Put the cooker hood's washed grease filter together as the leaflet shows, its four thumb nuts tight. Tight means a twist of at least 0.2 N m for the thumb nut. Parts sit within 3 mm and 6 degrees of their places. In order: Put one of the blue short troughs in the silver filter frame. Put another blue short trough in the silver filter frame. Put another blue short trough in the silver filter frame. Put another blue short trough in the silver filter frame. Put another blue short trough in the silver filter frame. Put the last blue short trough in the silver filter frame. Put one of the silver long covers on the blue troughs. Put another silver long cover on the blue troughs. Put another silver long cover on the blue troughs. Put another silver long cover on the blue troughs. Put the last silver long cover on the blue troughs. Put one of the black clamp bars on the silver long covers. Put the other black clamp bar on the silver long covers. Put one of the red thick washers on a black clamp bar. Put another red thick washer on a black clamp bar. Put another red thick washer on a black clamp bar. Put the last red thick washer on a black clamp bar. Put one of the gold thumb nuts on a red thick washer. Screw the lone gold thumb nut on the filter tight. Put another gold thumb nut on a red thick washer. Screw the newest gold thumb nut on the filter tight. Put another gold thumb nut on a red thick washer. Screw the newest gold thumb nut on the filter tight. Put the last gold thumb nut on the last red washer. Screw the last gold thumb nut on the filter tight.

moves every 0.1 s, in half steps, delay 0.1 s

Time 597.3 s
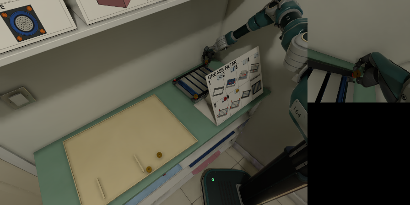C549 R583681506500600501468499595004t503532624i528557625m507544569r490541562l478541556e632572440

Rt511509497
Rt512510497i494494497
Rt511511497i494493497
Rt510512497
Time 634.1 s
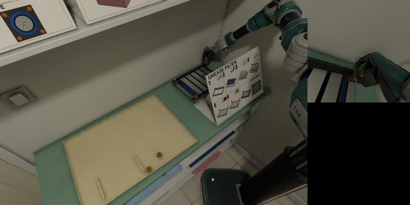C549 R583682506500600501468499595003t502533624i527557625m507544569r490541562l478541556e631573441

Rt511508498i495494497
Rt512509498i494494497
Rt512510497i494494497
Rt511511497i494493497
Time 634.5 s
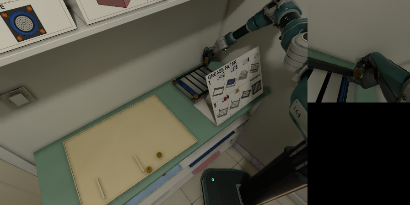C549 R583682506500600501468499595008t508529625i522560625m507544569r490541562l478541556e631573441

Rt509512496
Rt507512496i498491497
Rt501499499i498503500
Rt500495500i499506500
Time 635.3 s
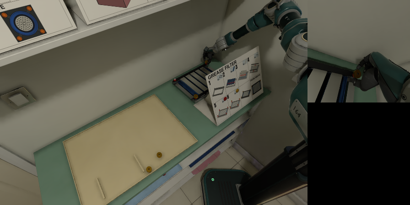C549 R583682506500600501468499595017t513524624i519568625m507544569r490541562l478541556e631573441

Rt488508500i510493500
Rt496508500i503492500
Rt504510499i496490498
Rt509512499i494488497
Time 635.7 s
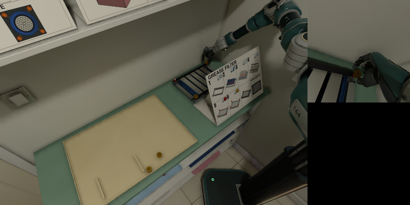C549 R583682506500600501468499595005t500532624i530560625m507544569r490541562l478541556e631573441

Rt510509499i495492498
Rt510508499i496494498
Rt510508498i495494497
Rt511508498i495494497
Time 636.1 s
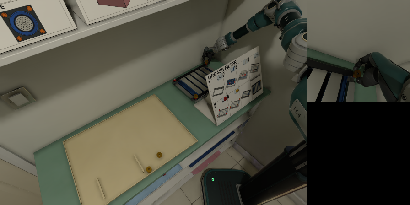C549 R583682506500600501468499595004t503532625i527557625m507544569r490541562l478541556e631573441

Rt511509497i494494497
Rt511510497i494494497
Rt511511497i495493497
Rt510512497i496492497
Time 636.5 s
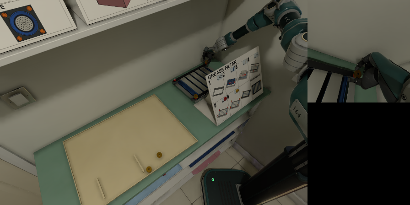C549 R583682506500600501468499595009t509529624i521561625m507544569r490541562l478541556e631573441

Ri497491497
Rt503500499i497502500
Rt501497499i498505500
Rt500495499i499506500
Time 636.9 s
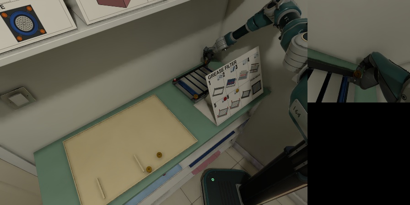C549 R583682506500600501468499595011t516528624i516564625m507544569r490541562l478541556e631573441

Rt496497500i503504500
Rt490500500i509500500
Rt485504500i513496500
Rt486507500i513493500
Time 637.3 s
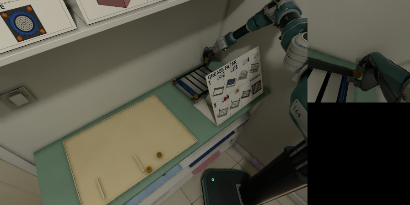C549 R583682506500600501468499595016t509525624i522568625m507544569r490541562l478541556e631573441

Rt493508500i506493500
Rt502510500i499491499
Rt508512499i494489497
Rt509512499i494489497
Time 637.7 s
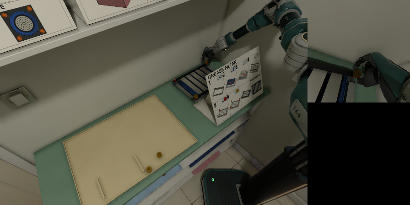C549 R583682506500600501468499595004t500532624i529558625m507544569r490541562l478541556e631573441

Rt510508499i496493498
Ri496494498
Rt511508498i495494497
Rt511508498i494494497
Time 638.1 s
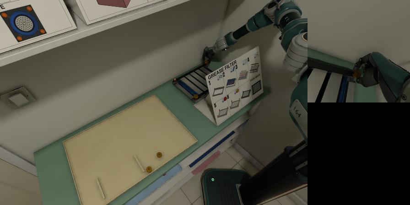C549 R583682506500600501468499595004t503532625i527558625m507544569r490541562l478541556e631573441

Rt512509497i494494497
Rt512510497i494493497
Rt512511497i495492497
Ri496491497
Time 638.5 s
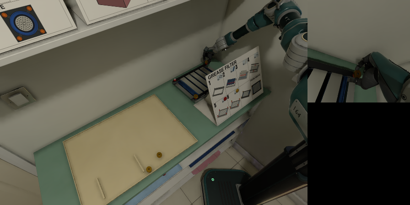C549 R583682506500600501468499595010t510528624i520562625m507544569r490541562l478541556e631573441

Rt508513496
Rt502499499i498503500
Rt501496499i500505500
Rt499496500i502505500
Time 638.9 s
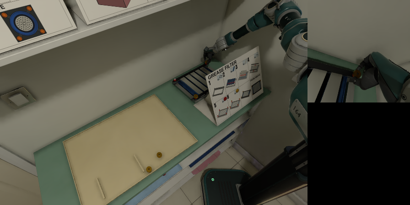C549 R583682506500600501468499595012t515527624i515565625m507544569r490541562l478541556e631573441

Rt493498500i506502500
Rt487502500i511498500
Rt485507500i513494500
Rt490508500i510493500
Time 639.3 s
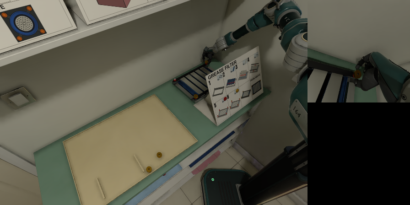C549 R583682506500600501468499595015t506525624i524567626m507544569r490541562l478541556e631573441

Rt499509500i503492499
Rt506511499i496489498
Rt509512499i493488497
Rt510508499i495493498
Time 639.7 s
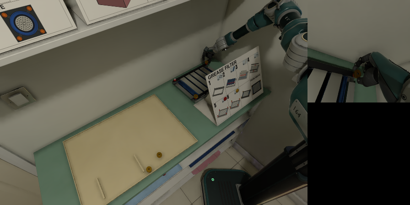C549 R583682506500600501468499595002t501533624i528557625m507544569r490541562l478541556e631573441

hold
Rt511507498i496494497
Rt511508498i495494497
Rt511509498i494494497
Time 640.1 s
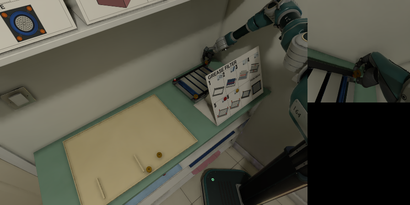C549 R583682506500600501468499595005t504531624i526558625m507544569r490541562l478541556e631573441

Rt512509497i494493497
Rt511510497i494492497
Rt510511497i495491497
Rt509512497
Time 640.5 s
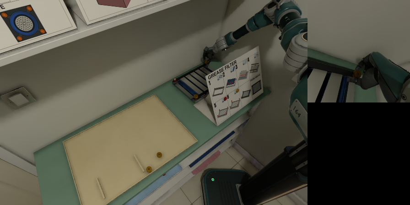C549 R583682506500600501468499595010t511529624i518562626m507544569r490541562l478541556e631573441

Rt504499500i498502500
Rt502496500i499505500
Ri500505500
Rt496497500i504503500
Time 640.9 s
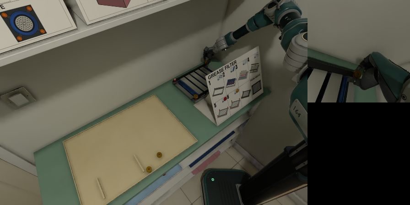C549 R583682506500600501468499595014t516526625i515566626m507544569r490541562l478541556e631573441

Rt489501500i510499500
R502500498t485505500i514495500
Rt487507499i512493499
Rt495508499i505492499
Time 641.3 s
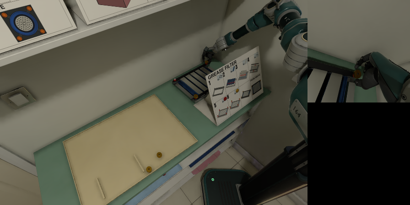C549 R583682506500600501468499595012t503527625i527565626m507544569r490541562l478541556e631573441

Rt503510499i498491498
Rt508512499i494489498
Rt511509500
Ri496493498
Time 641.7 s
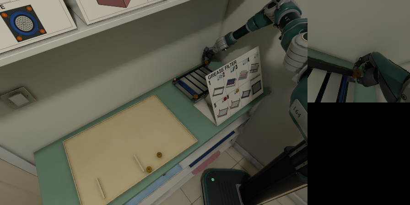C549 R583682506500600501468499595002t501533624i528557625m507544569r490541562l478541556e631573441

Rt510507499i496494498
R498500496t510508498i494494497
Rt511508498i494494497
Rt512509497i494493496
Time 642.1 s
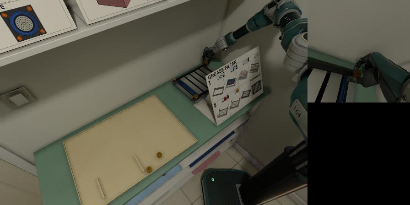C549 R583682506500600501468499595005t504531624i525559625m507544569r490541562l478541556e631573441

Rt512510497i495492497
Rt512510497i496492497
Ri496491497
Rt505500500i497501500
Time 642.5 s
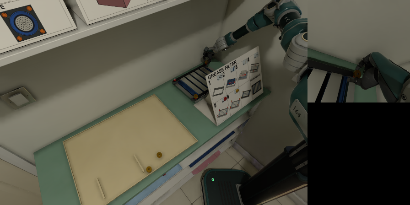C549 R583682506500600501468499595010t511529624i519563625m507544569r490541562l478541556e631573441

Rt503498500i498503500
Rt502496500i500505500
Rt498497500i502503500
Rt493499500i508501500
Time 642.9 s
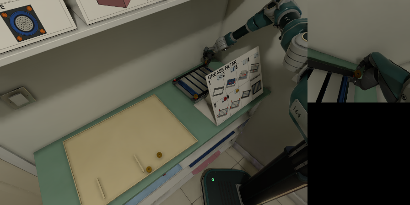C549 R583682506500600501468499595015t514526624i516567625m507544569r490541562l478541556e631573441

Rt488503500i512496500
Rt487507500i512493500
Rt492508499i507493499
Rt500509499i500492499
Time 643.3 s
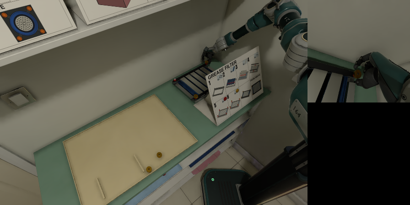C549 R583682506500600501468499595010t501529625i530563626m507544569r490541562l478541556e631573441

Rt507511499i495489498
Rt509512498i494489497
Rt510508499i496493498
hold
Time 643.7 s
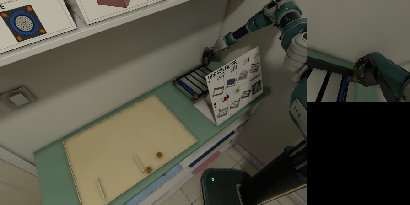C549 R583682506500600501468499595002t502533624i528557625m507544569r490541562l478541556e631573441

hold
Rt509508499i496494497
hold
Ri495494497
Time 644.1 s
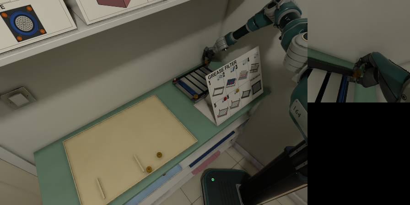C549 R583682506500600501468499595004t503532624i527558625m507544569r490541562l478541556e631573441

Rt509509498
hold
Rt509509498
Rt500500499i501502500
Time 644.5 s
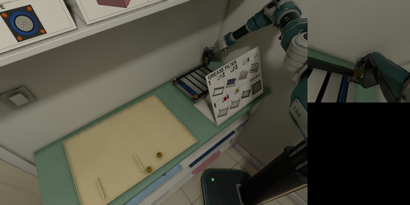C549 R583682506500600501468499595006t505531624i524560625m507544569r490541562l478541556e631573441

Rt498497500i503505500
Ri504504500
Rt498500500i504502500
Rt497502500i504499500
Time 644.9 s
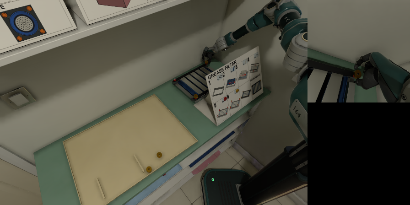C549 R583682506500600501468499595011t503528624i528564625m507544569r490541562l478541556e631573441

Rt496503500i504497500
Rt497504500i502496500
Rt501505500i499495500
Rt506509499i495492498
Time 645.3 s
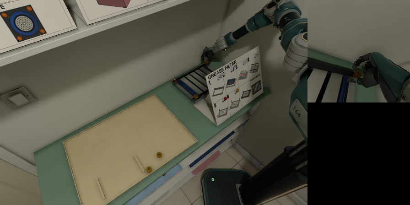C549 R583682506500600501468499595006t499531624i532561625m507544569r490541562l478541556e631573441

Rt509512499i493489497
Rt511509500i495492498
Ri496494498
Rt509508499
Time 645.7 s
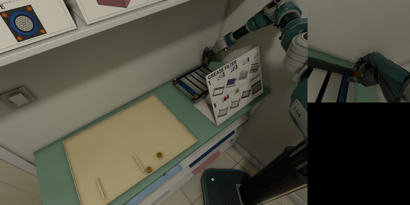C549 R583682506500600501468499595003t502533625i528557625m507544569r490541562l478541556e631573441

hold
hold
hold
hold
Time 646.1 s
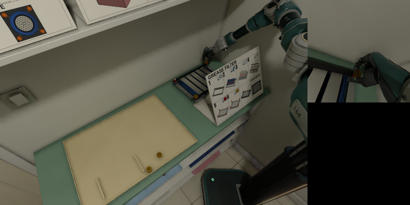C549 R583682506500600501468499595004t503532625i527557625m507544569r490541562l478541556e631573441

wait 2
Rt506511498i497493497
Rt502506499i500498499
Rt497501499i503503500
Rt496499499i504505500
Rt500496500i500507501
Rt507494500i493508501
Rt514494500i488507500
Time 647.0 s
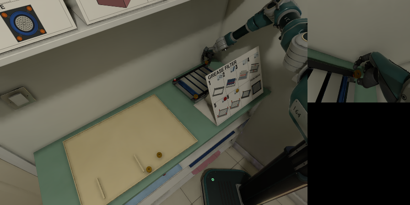C549 R583682506500600501468499595009t500529624i529563625m507544569r490541562l478541556e631573441

Rt514496500i488504500
Rt499501500i501500500m500500501
Rt502500500i497501500m499499504r500499503l500499502
Rt502499500i497501500m499499505r500498504l501498503
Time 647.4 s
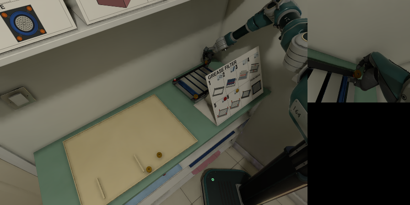C549 R583682506500600501468499595016t511526624i520568626m507544570r490541562l478541556e631573441

Rr500499503
R504500498i498500500
R506502498l500500501
hold
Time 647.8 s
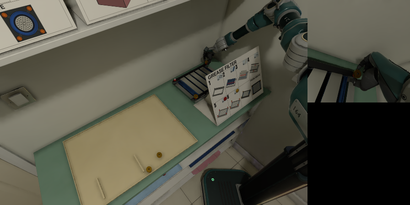C549 R583682506500600501468499595017t515524624i515570626m506543574r490540566l479539559e631573441

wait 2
Rt500505500i499494500
hold
Ri500494500
Rt500501500
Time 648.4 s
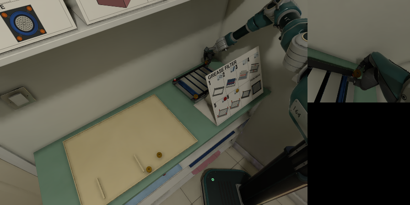C549 R584682506500600501468499595013t515527624i515566626m506543574r490540566l479539560e631573441

Rt500505499i501492498m500500499r500500499l500500499
Rt501510497i502488496m500500497r500500497l500500497
Rt501512497i502487496l501500497
Rm500500497r500500497
Ri501489497m500500497r500500497l501501498
Rm500500497l501500498
Rm500500497r500500497l500500498
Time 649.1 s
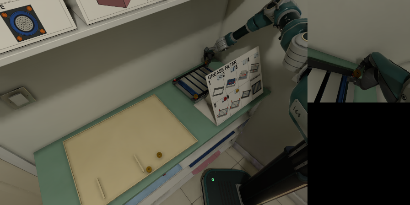C549 R584682506500600501468499595011t515528624i515565626m506544570r490540561l479540556e631573441

Rm500500497l500500498
Rm500500497r500501497l500500498
hold
Rm500500497r500501498l500501498
hold
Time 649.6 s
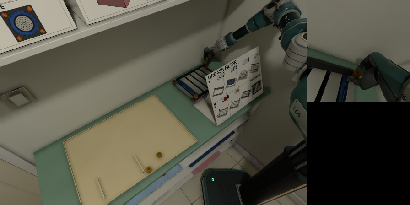C549 R584682506500600501468499595011t515528624i515565626m506544566r490541558l479540553e631573441

hold
Rm500501499r499501499l500501499
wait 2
Rt501507498i501493498m500499501r500499501l500499501
Rt500496500i500504500m500499503r501499502l500499502
Rt498495500i501505500r501499503
Rt493497500i506503500m500500503r500500503l501500502
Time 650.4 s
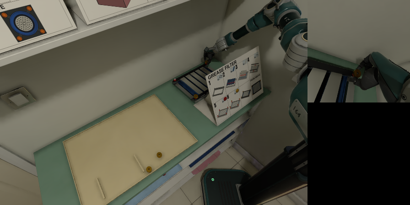C549 R584682506500600501468499595013t515527624i515566626m506544564r490541557l478541552e631573441

Rt487502500i512498500m500500502l501500502
Rt485506500i514493500m500500502r500500502
Rt490508500i511492500m500500502l500500502
Rt498509500i503491499r500500502
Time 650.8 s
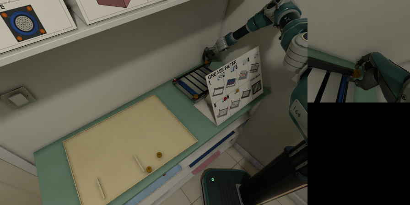C549 R584682506500600501468499595013t502526624i527566626m506543567r490541560l479540554e631573441

Rt506512500i496489498
Rt510513499i493487497m500500501
Rt511507500i494491498
Rt511506499
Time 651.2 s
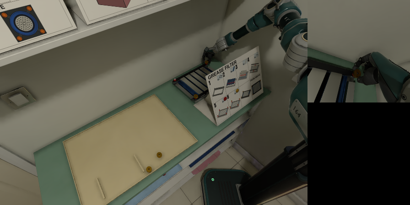C549 R584682506500600501468499595001t500535625i529558625m506543569r490541562l478540556e631573441

Rt511506499i494492496m500500501
Rt511507498i494492496l501499501
R500500496t511508498i493492496
Rt511509497i493491496
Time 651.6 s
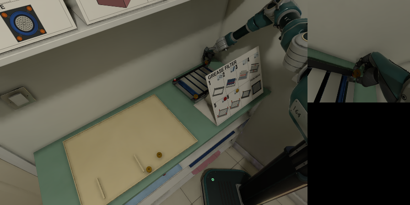C549 R584682506500600501468499595005t505532625i526560626m506543570r490541562l479540556e631573441

Rt511510496i494490496r500499501
Rt510511496i496489496
Ri498489496
Rt502498500i498502500
